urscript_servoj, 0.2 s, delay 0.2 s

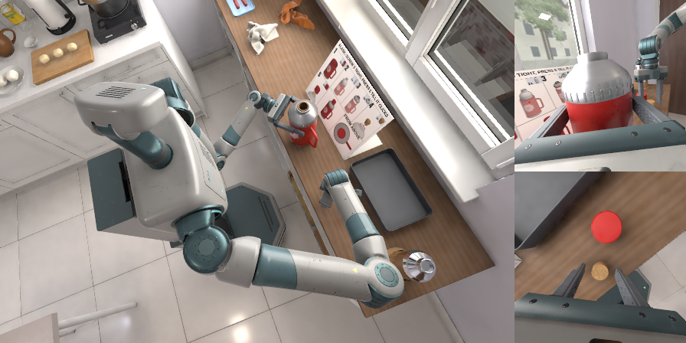R joints 75 34 -110 112 -114 69 -45, 491 -148 34, 0 0 -100, -77 -64 0, 72. L joints -3 -8 28 113 -98 81 -74, 533 163 167, 64 -77 0, -77 -64 0, 118. Torso joints 797. Base. Camera 268 -337 1174, -2 35 -94, 92 -35 -15
servoj([1.3046, 0.5968, -1.9117, 1.9511, -1.9845, 1.2125, -0.7941]) # right
rq_move(112) # right
servoj([-0.0509, -0.1343, 0.4911, 1.9669, -1.7140, 1.4127, -1.2856]) # left
rq_move(19) # left
set_torso([0.797])
set_base([0.000, 0.000, 0.0000])

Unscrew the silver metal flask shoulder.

servoj([1.3833, 0.6224, -1.8433, 2.0369, -1.8928, 1.3107, -0.6309]) # right
servoj([-0.0508, -0.1345, 0.4908, 1.9671, -1.7145, 1.4127, -1.2847]) # left
rq_move(40) # left
set_base([0.000, 0.000, 0.0001])
